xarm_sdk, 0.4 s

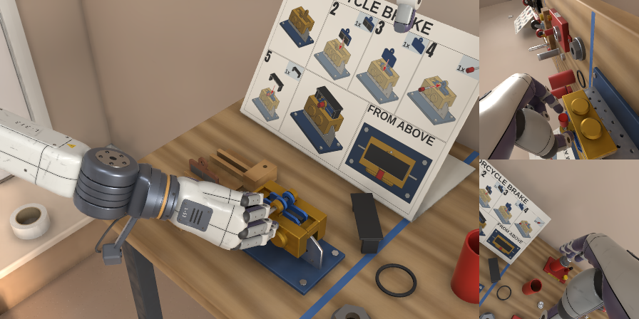R 622 -66 1319, 0 0 -100, 100 0 0, 96, tips 15 -12 123, 21 106 124, 4 106 125, -13 107 122, -28 104 102. L 557 95 964, 88 -7 -47, 8 100 0, 16, tips 15 -25 124, 15 -69 126, 6 -43 72, -10 -41 64, -22 -39 57. Camera 131 -275 1554, 55 52 -65, 68 -74 -2
right.set_servo_cartesian([621.6, -65.7, 1319.1, 180.0, 0.0, 90.0])
right.set_gripper_position(850)
right.move_thumb(14.9, -11.9, 123.1)
right.move_index(21.1, 105.6, 124.2)
right.move_middle(3.9, 106.2, 125.3)
right.move_ring(-12.6, 106.7, 121.6)
right.move_little(-28.1, 104.4, 102.2)
left.set_servo_cartesian([556.5, 94.9, 964.3, 180.0, 62.3, 175.3])
left.set_gripper_position(145)
left.move_thumb(15.0, -24.6, 124.2)
left.move_index(15.3, -68.8, 125.5)
left.move_middle(6.1, -43.1, 72.0)
left.move_ring(-9.8, -41.0, 63.6)
left.move_little(-21.7, -39.5, 56.9)

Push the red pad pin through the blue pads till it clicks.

right.set_servo_cartesian([621.7, -65.6, 1319.3, 180.0, 0.0, 90.0])
left.set_servo_cartesian([549.8, 94.7, 965.4, 179.3, 63.5, 174.0])
left.set_gripper_position(134)
left.move_thumb(15.0, -25.2, 124.2)
left.move_index(15.5, -68.8, 125.8)
left.move_middle(6.1, -43.2, 74.6)
left.move_ring(-9.8, -39.8, 65.7)
left.move_little(-21.3, -39.5, 58.5)
